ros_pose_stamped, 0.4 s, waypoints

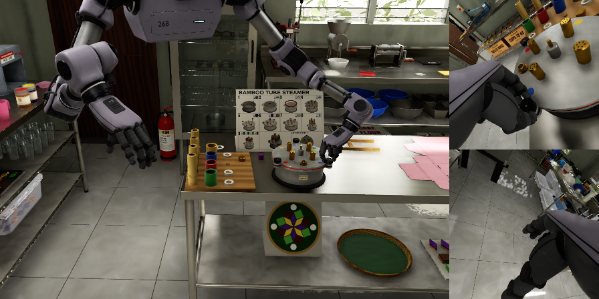R 482 -310 414, 0 0 -100, 82 57 0, 96, tips 15 -12 123, 26 105 124, 5 106 125, -16 106 122, -40 102 103. L 284 515 118, 1 0 -100, 18 98 0, 21, tips 18 -29 124, 22 -66 125, 5 -63 125, -12 -42 56, -28 -39 51. Base. Camera 1295 -505 806, -79 43 -43, 48 88 0
right_pose: {position: {x: 0.4816, y: -0.3105, z: 0.4139}, orientation: {x: 0.463, y: 0.886, z: 0.000, w: 0.000}}
right_gripper: {position: 0.0960}
right_thumb: {thumb_x: 0.0150, thumb_y: -0.0120, thumb_z: 0.1231}
right_index: {index_x: 0.0259, index_y: 0.1055, index_z: 0.1244}
right_middle: {middle_x: 0.0050, middle_y: 0.1062, middle_z: 0.1253}
right_ring: {ring_x: -0.0161, ring_y: 0.1062, ring_z: 0.1217}
right_little: {little_x: -0.0397, little_y: 0.1020, little_z: 0.1032}
left_pose: {position: {x: 0.2840, y: 0.5150, z: 0.1175}, orientation: {x: 0.092, y: 0.996, z: -0.002, w: 0.006}}
left_gripper: {position: 0.0208}
left_thumb: {thumb_x: 0.0178, thumb_y: -0.0290, thumb_z: 0.1241}
left_index: {index_x: 0.0222, index_y: -0.0662, index_z: 0.1252}
left_middle: {middle_x: 0.0050, middle_y: -0.0634, middle_z: 0.1248}
left_ring: {ring_x: -0.0117, ring_y: -0.0424, ring_z: 0.0559}
left_little: {little_x: -0.0276, little_y: -0.0394, little_z: 0.0508}
base: {forward: 0.0000, left: 0.0000, turn_left: 0.000}

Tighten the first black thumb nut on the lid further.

right_pose: {position: {x: 0.4808, y: -0.3102, z: 0.4134}, orientation: {x: 0.463, y: 0.886, z: 0.001, w: -0.001}}
right_thumb: {thumb_x: 0.0150, thumb_y: -0.0119, thumb_z: 0.1231}
right_index: {index_x: 0.0259, index_y: 0.1054, index_z: 0.1244}
right_ring: {ring_x: -0.0161, ring_y: 0.1062, ring_z: 0.1218}
left_pose: {position: {x: 0.2830, y: 0.5154, z: 0.1175}, orientation: {x: 0.005, y: 1.000, z: -0.001, w: 0.007}}
left_gripper: {position: 0.0058}
left_thumb: {thumb_x: 0.0159, thumb_y: -0.0573, thumb_z: 0.1130}
left_index: {index_x: 0.0212, index_y: -0.0483, index_z: 0.1192}
left_middle: {middle_x: 0.0050, middle_y: -0.0503, middle_z: 0.1185}
left_ring: {ring_x: -0.0117, ring_y: -0.0429, ring_z: 0.0558}
left_little: {little_x: -0.0276, little_y: -0.0404, little_z: 0.0508}
base: {forward: -0.0002, left: 0.0000, turn_left: 0.000}
